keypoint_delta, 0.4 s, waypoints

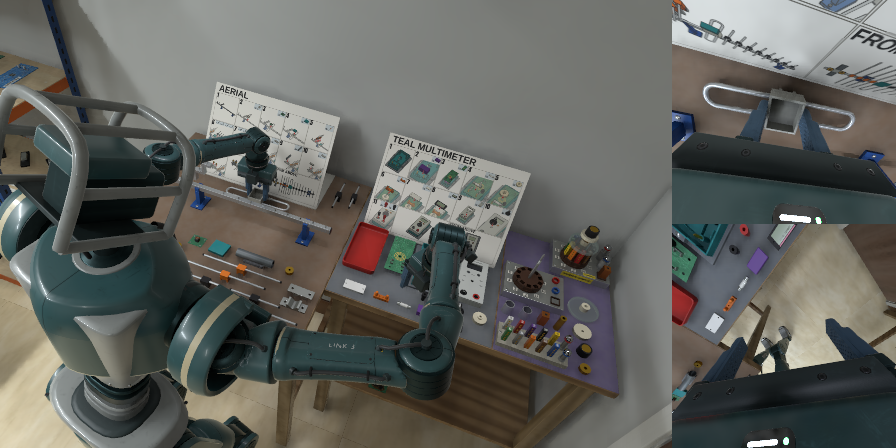R 298 874 640, 0 100 0, 59 0 -81, 110. L -138 1022 1121, 0 100 1, 95 0 -31, 43. Base. Camera 1056, 8 71 70, 99 -11 0

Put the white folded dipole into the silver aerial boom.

L472423496481500485523500516
